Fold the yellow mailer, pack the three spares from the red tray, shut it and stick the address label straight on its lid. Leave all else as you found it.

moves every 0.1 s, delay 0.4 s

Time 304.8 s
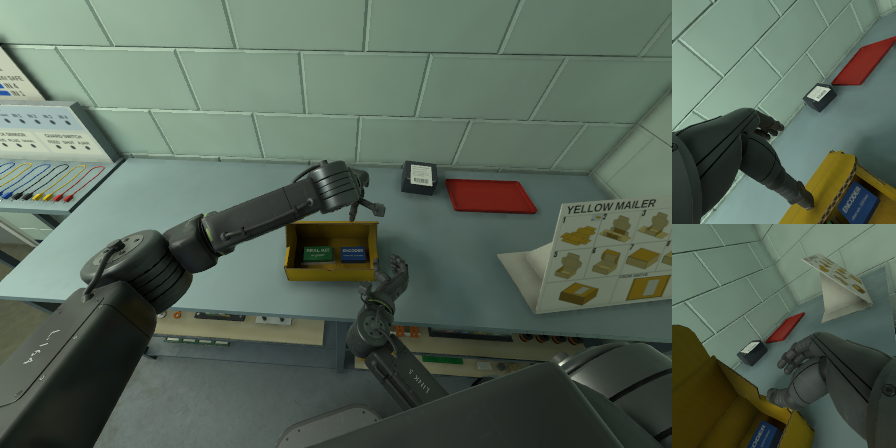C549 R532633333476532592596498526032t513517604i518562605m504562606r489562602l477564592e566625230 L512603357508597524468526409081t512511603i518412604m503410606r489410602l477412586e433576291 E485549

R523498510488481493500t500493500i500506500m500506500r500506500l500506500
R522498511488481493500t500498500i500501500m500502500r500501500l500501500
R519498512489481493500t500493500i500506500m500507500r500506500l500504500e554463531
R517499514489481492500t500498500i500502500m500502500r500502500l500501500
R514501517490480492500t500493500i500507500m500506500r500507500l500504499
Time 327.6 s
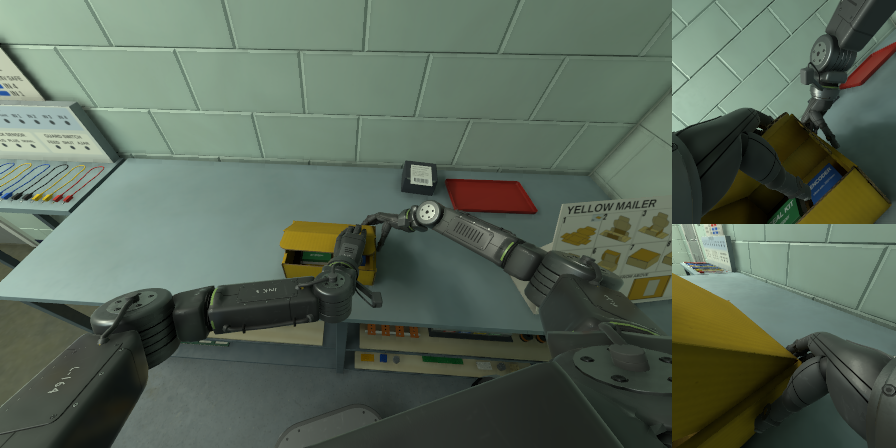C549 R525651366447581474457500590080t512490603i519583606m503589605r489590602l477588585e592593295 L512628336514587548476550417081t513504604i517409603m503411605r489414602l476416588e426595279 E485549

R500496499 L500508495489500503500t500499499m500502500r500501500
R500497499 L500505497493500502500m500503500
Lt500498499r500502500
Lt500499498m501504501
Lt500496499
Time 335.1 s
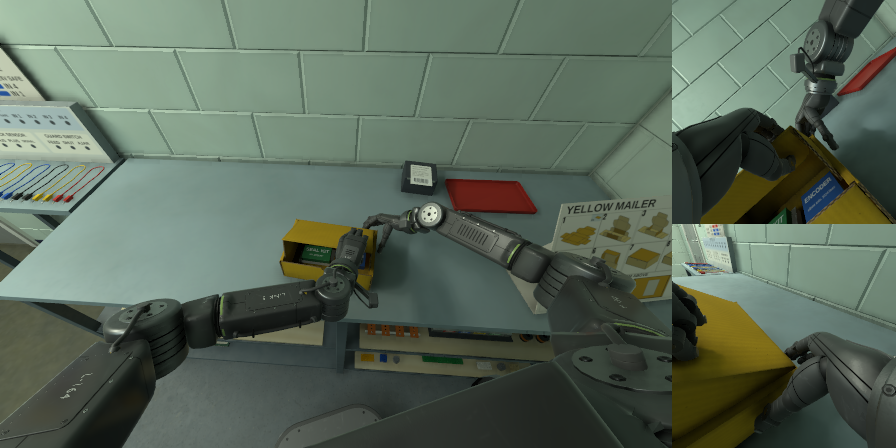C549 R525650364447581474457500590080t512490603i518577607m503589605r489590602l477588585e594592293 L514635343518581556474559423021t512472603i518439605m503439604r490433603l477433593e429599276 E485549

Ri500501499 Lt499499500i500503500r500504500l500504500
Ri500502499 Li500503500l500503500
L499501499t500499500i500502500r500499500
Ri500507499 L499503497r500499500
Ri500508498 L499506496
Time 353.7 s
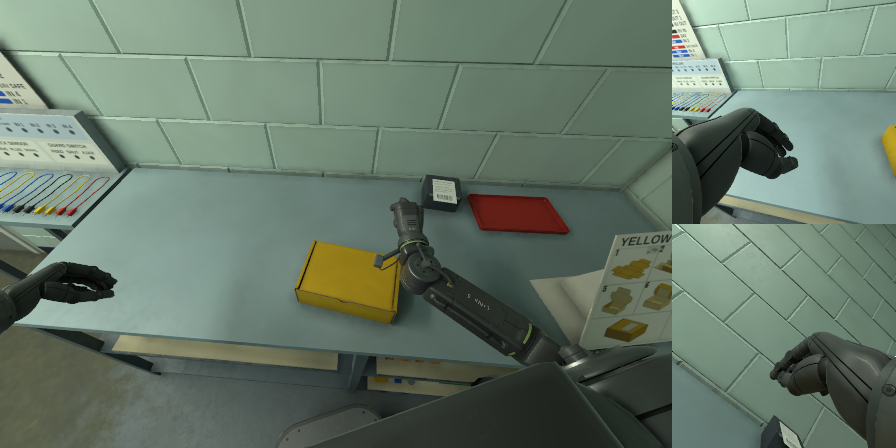C549 R532617360497556583498417555000t512545600i519540604m503538602r492535550l482534545e593613263 L398602299552582524543500410009t513471605i517450605m504450605r489450602l477448592e374549195 E485549

R441499472501492500500t504517489i497487493m500493495e466517498
R441499472501491501500t504517489r500501499e465516498
R441499471501491501500t504518488i496487493e464514498
R441499471501491501500t505519487i496486493m499495497e464512498
R441499471501491500500t505520486i496486492m499494497r500500499e462510498
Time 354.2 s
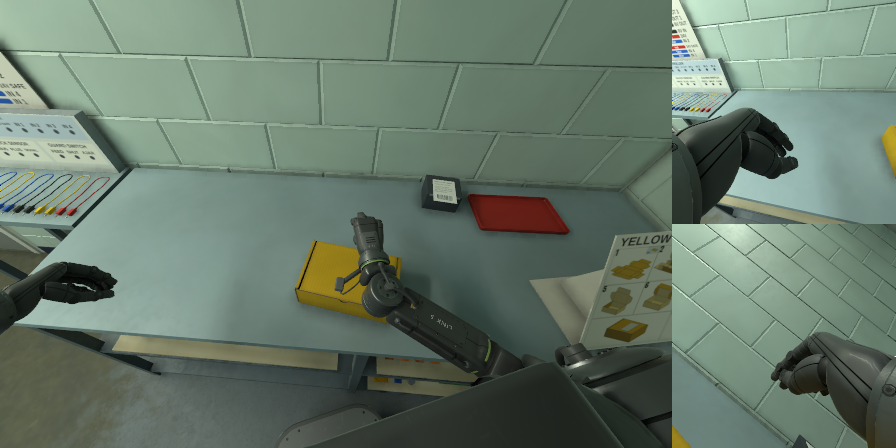C549 R506617348487554583491416554000t512546599i519539604m504535600r491535549l481535544e579621262 L398602299552582524543500410009t513471605i517450605m504450605r489450602l477448592e374549195 E485549

R443500472501491500500i495486492l501500499e463509498
R450500476501492500500t504521485m499494496e467507498
R461499481500494500500e473504499
R477499488500496500500l500501500e484502500
hold
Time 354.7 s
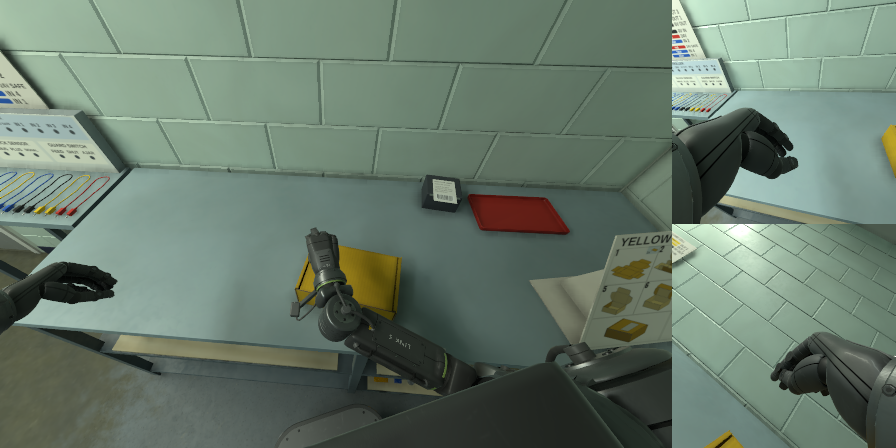C549 R480617336477553581485415551000t513546599i519537603m504534600r491536547l482535543e563627261 L398602299552582524543500410009t513471605i517450605m504450605r489450602l477448592e374549195 E485549

hold
hold
hold
hold
hold
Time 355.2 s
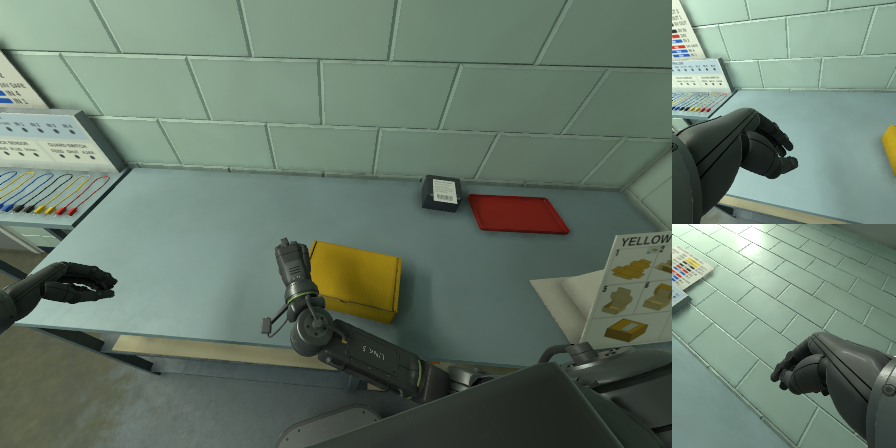C549 R469617331472553580482415550000t513547599i519537603m504534599r491536547l482535543e557628260 L399602299552582524543500410009t513471605i517450605m504450605r489450602l477448592e374549195 E485549

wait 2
R511500504500501501500t504520487m499494497
R521501508500503501500t503512493i497493496m500499499r500500501l501499502
R534502513501505500500t501492502i500505501m501511504r500498506
R541502516501506500500t500486505i500509502m501511505r500498507l501498506
R546502518501506500500t499480505i500514502m501516505
R548502519501506500500t499484505i501507501m501512506r500500503e532492503
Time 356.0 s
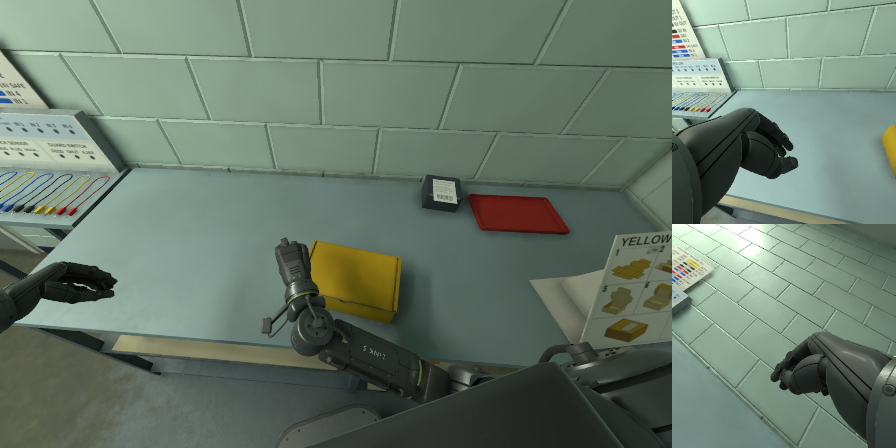C549 R471617332472553580483415550000t513547599i519537603m504534600r491536547l482535543e559628260 L399602299552582524543500410009t513471605i517450605m504450605r489450602l477448592e375549195 E485549

R551503521501507500500t499479505i501511501m501517506e534490503
R555503523501508500500t499483506i500506502m501513507r500500501l500500501e534488503
R558503524501509500500t499478506i501511502m501517507e534486501
R560503524501509500500t499492502i499503501m500506502
R561503524501509500500t500491500i499507500m500508500
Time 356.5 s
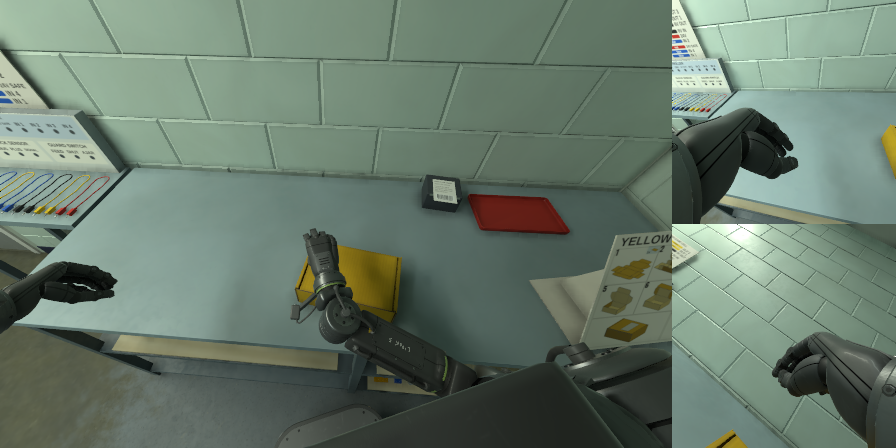C549 R489618339479552583487415550000t513545599i520544604m504537598r492534555l482533549e571625261 L399602299552582524543500410009t513471605i517450605m504450605r489450602l477448592e374549195 E485549

R561503525501508500500t500498500i499501500m500502500
R561503525501508500500t500494500i500506500m500506500
R561503525501509500500t500498500i500502500m500502500e528482502
R561504525501509500500t500493500i500507500m500507500
R561503525501509500500t500498500i500501500m500501500
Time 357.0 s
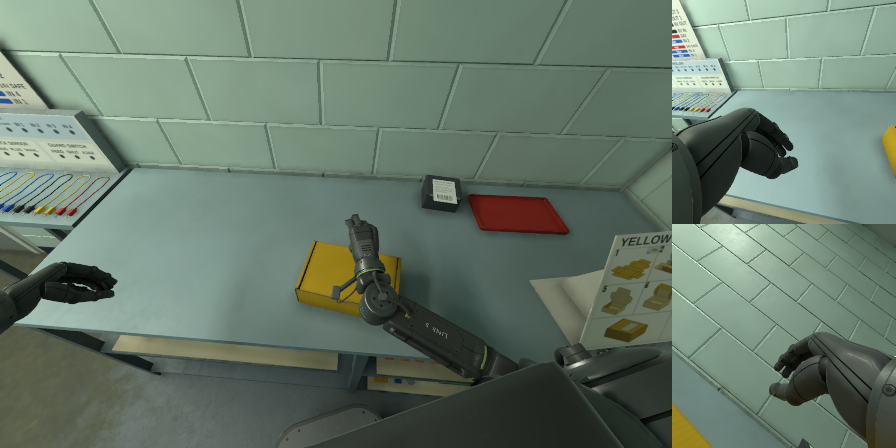C549 R514620350489551585493414551020t513523604i520556606m505556605r492534555l482533550e586618260 L398602299552582524543500410009t513471605i517450605m504450605r489450602l477448592e374549195 E485549

R561503525500509500500t500494500i500506500m500506500
R561503525500509500500t500498500i500501500m500502500
R561503525501509500500t500494500i500506500m500506500e516485504
R561504525501509500500t500498500i500501500m500501500e514486506
R561504524501509500500t500497500i500502500m500502500e512487507
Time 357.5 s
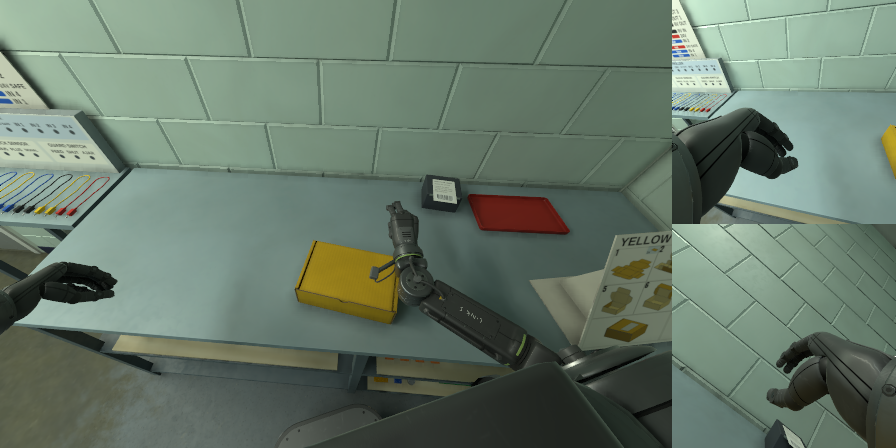C549 R540621362499550587499413550030t512518604i520561606m505561605r492534555l482533550e597611261 L398602299552582524543500410009t513471605i517450605m504450605r489450602l477448592e374549195 E485549

R560504525500509500500t500499500e508490507
R558508526500508500500e503493510
R554514529500508500500t500501500m500499500e496499514
R544525532501506500500m500499500e486506521
R532536534500504500500
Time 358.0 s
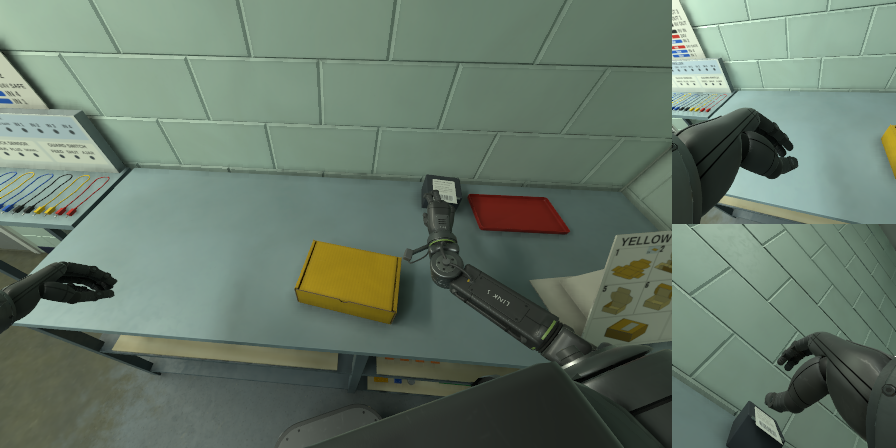C549 R566623373509549587505413549040t512513604i520565606m505566605r492534555l482533550e603604263 L398602299552582524543500410009t513471605i517450605m504450605r489450602l477448592e374549195 E485549

R519539532
R509535526
R503523516
hold
hold
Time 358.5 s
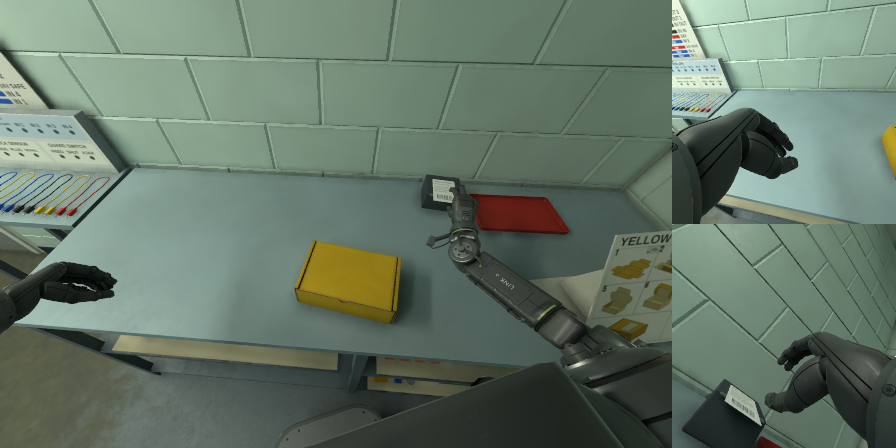C549 R586632387517548586510412547039t512513604i520566606m505565605r492534555l482533550e597606272 L398602299552582524543500410009t513471605i517450605m504450605r489450602l477448592e374549195 E485549

hold
hold
hold
hold
R500500499
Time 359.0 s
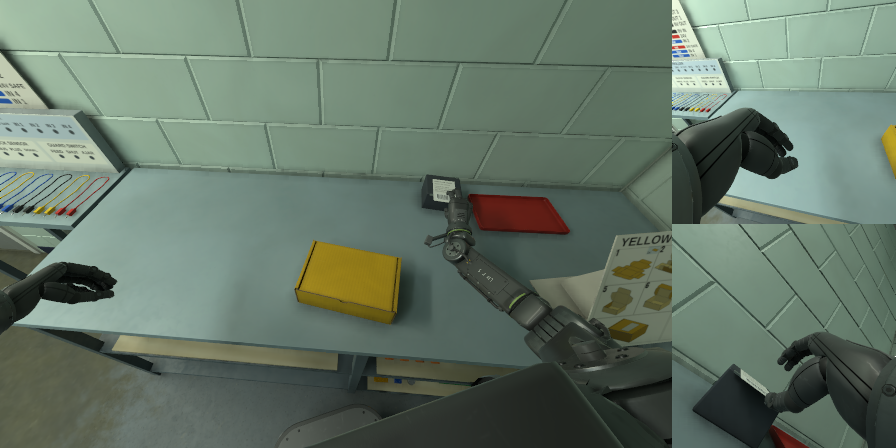C549 R588639392517548586510412547039t512513604i520566606m505565605r492534555l482533550e593608277 L398602299552582524543500410009t513471605i517450605m504450605r489450602l477448592e374549194 E485549

R499500499
hold
R500500499
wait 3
R501502503i500499500
R502505507
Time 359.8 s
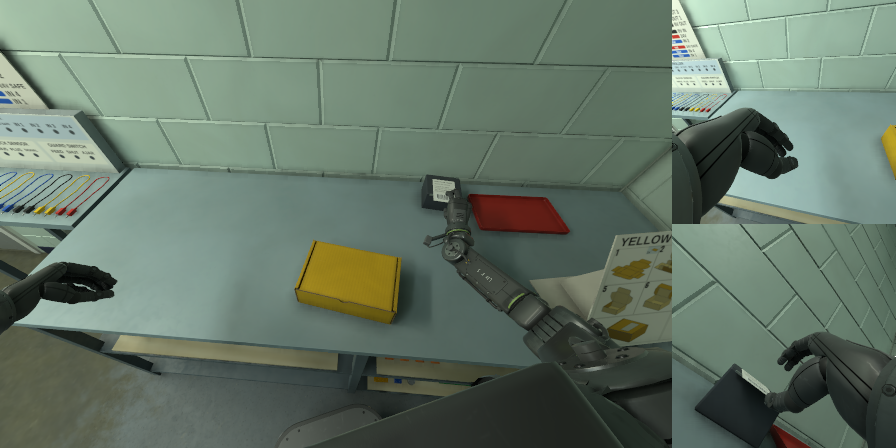C549 R588640392517549586510413548039t512513604i520566606m505565605r492534555l482533550e592608277 L398602299552582524543500410009t513471605i517450605m504450605r489450602l477448592e374549195 E485549

R503509512499500500500t501506499i500496499m500497499
R504511515t500502500i500498500m500498500
R504512516t500505500i500497500m500498500
R504510515499501500500t500499500i500501500
R503508513i500501500
R502506510t500498500i500501500
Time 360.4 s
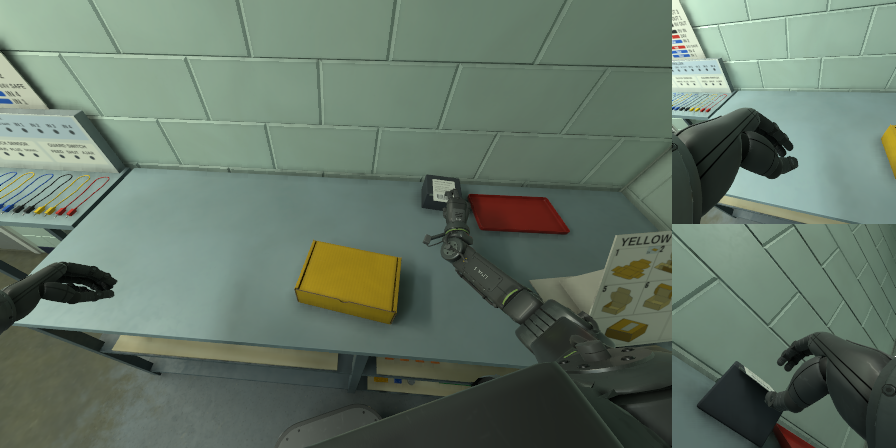C549 R588643396517549585510413548034t513517604i520563605m505563605r492534555l482533550e589608282 L398602299552582524543500410009t513471605i517450605m504450605r489450602l477448592e374549195 E485549

Rm500501500
R501501502
hold
hold
hold
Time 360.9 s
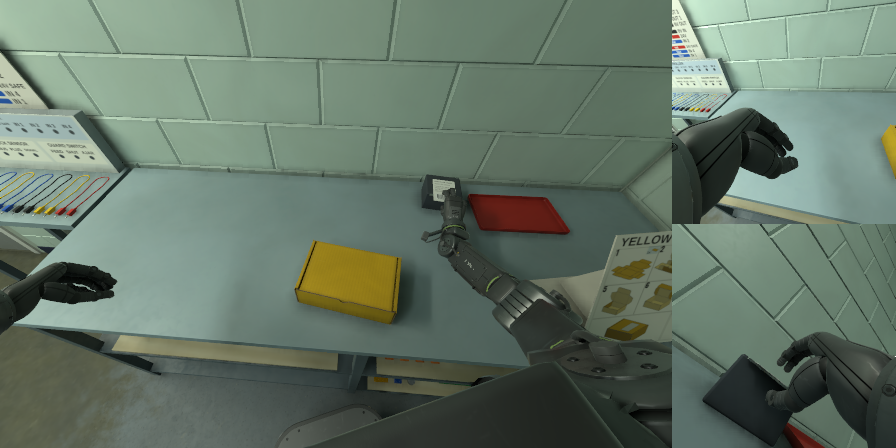C549 R590646402518550585510413549034t513516604i520563605m505563605r492534555l482533550e582607289 L398602299552582524543500410009t513471605i517450605m504450605r489450602l477448592e374549194 E485549

Rt500505500i500495500m500495500
hold
Ri500495500
Rt500504500i500494500m500495500
Ri500495500
R501499499t500503500i500494500m500495500
Rt500504500i500494500m500495500
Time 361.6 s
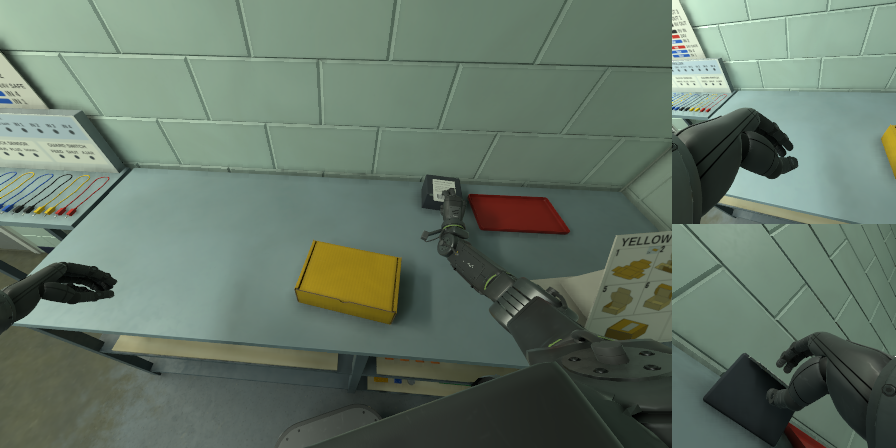C549 R590646402518550585510413549027t513520604i520559605m505559605r492534555l482533550e582607290 L398602299552582524543500410009t513471605i517450605m504450605r489450602l477448592e374549194 E485549

Ri500494500m500495500
Rt500504500i500494500m500495500
Rt500504500i500494500m500495500
Rt500504500i500494499m500495500
Rt500504500m500495500
